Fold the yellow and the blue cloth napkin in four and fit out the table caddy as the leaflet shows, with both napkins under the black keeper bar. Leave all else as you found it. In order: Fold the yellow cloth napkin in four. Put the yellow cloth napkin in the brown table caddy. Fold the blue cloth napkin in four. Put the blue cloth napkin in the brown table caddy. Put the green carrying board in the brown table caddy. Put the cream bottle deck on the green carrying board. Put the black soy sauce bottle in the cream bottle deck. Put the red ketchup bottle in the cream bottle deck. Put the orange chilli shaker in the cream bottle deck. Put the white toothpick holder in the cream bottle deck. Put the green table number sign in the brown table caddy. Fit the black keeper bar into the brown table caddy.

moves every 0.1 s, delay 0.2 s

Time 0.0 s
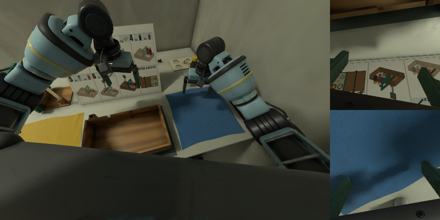C558 R538609346500600500400500509110e580582288 L458583333500600500400500509110e396560299 E506557

hold
E510494
E535480
E568461
E598444
E614435
E612436
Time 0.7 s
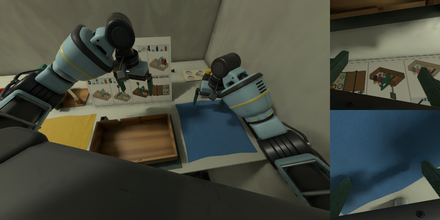C550 R563611333500600500405500532110e590584266 L481585339500600500405500531110e413562320 E519550

E591448
E557468
hold
hold
hold
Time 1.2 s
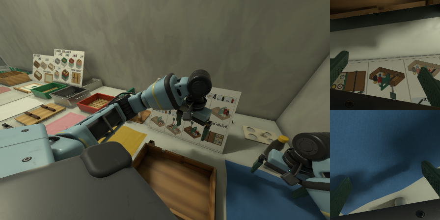C536 R600616294500600500428500569110e595589222 L529590334500600500428500569110e459566346 E544535

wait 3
R500499500 L500499500
R500493500e499494500 L500494500e500494499
R501484501501500499500e497486500 L500485500501500499500e499486498
R501476501e494478501 L500476500e499479496
R500471501e491475502 L500471500e500476494
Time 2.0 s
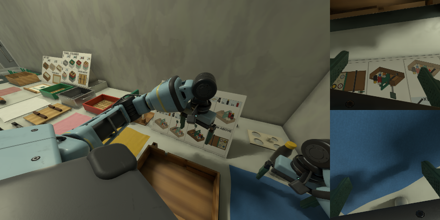C535 R601615293500600500429500570110e595587222 L530589334500600500428500570110e461565347 E545535

R500470501501500499500e490473502 L500471500500500499500e500475493
R500476500e490474499 L500476500e498477492
R500478500e489473499 L500478500501500500500e498478491
R500479500e488472499 L500479500e498478490
R500479500e487472499 L500480500e498479489
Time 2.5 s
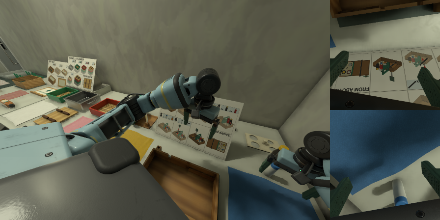C535 R607614299502600502429500570110e596587228 L536588339502600501428500570110e466566348 E545535

R499483499e485473499 L499483500e497481487
R499489499499500501500e482474499 L499488500499500501500e497483485
R499497499e481477499 L500496500499500501500e497486485
R499507499498500501500 L501505500498500501500
R499508499 L501506500499500501500
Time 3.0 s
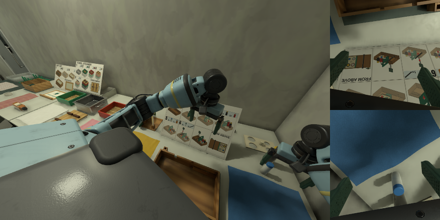C535 R616617308501600501429500570110e596585237 L545591349501600501429500570110e474568351 E545535

hold
hold
hold
E505500
E524504
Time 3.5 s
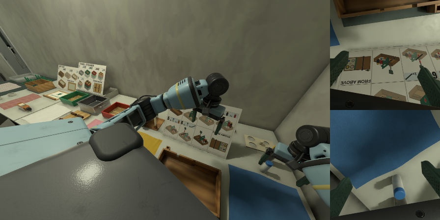C535 R617621310500600500429501570110e597586238 L546595351500600500429500570110e476570351 E545535

E554509
L500499500 E584514
E599516
E593515
E565511
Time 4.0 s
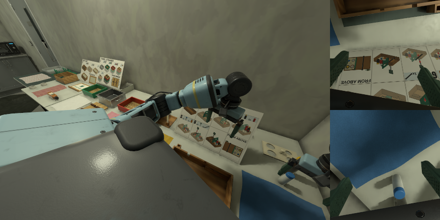C538 R632620280500600500447501585110e596586215 L573594336500600500447500585110e505569354 E559537

hold
hold
hold
hold
hold
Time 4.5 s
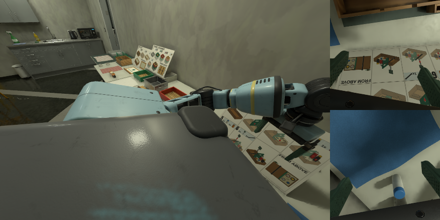C540 R641619242500600500473501596110e588585190 L600593312500600500473500596110e539569348 E575540

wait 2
B499501501
B498504502
B496507504
B493511506
B491515508
B489518510
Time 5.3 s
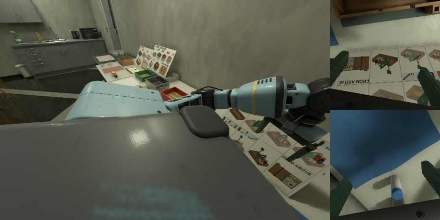C540 R641619241500600500473500596110e587585191 L600593312500600500473500596110e538568349 E575540

B487521511
B486524513
B484526514
B482528516
B481531517
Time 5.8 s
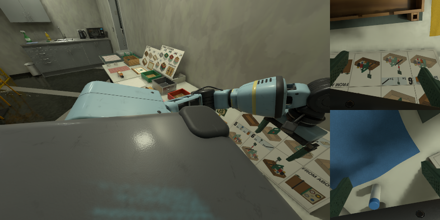C540 R641619241500600500473500596110e587585191 L600593312500600500473500596110e537568350 E575540

B480533518
B479535519
B478536520
B477537521
B476537521
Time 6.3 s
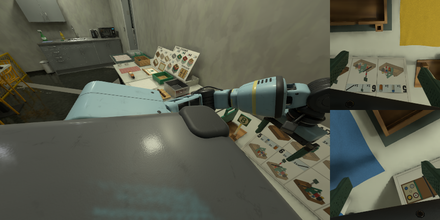C540 R641619241500600500473501596110e586584192 L600593312500600500473500596110e536568350 E575540

B476538521
B476539521
B476539521
B476538521
B477537521
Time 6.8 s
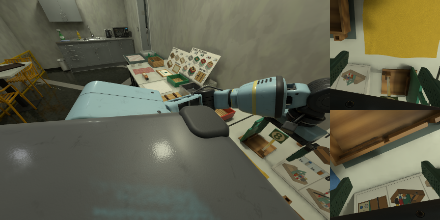C540 R641619241500600499473501596110e586585192 L600593312500600500473500596110e536568350 E575540

B478535520
B479534519
B480533518
B481531517
B482528516
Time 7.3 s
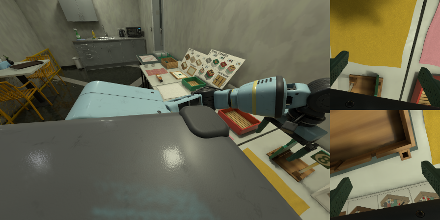C540 R641619241500600499473501596110e588584189 L600593312500600500473500596110e539568348 E575540

B484526514
B486523513
B488520511
B490517510
B492514508
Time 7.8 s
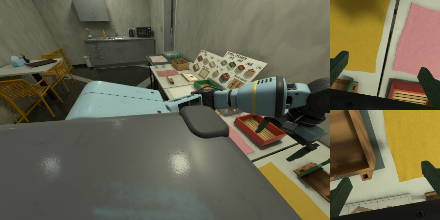C540 R641619241500600499473501596110e587584190 L600593312500600500473500596110e538568349 E575540

B493511506
B495507504
B498503502
hold
hold
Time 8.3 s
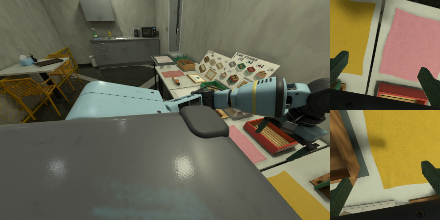C540 R641619241501600499473501596110e588585189 L600593312500600500473500596110e540568348 E575540

hold
hold
hold
E492500
E471500
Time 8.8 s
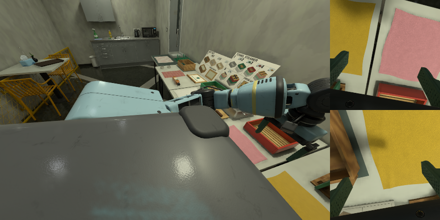C540 R641619241500600500473501596110e588585189 L600593312500600500473500596110e539568348 E575540

E441500
E408500
E380500
E359500
E348500
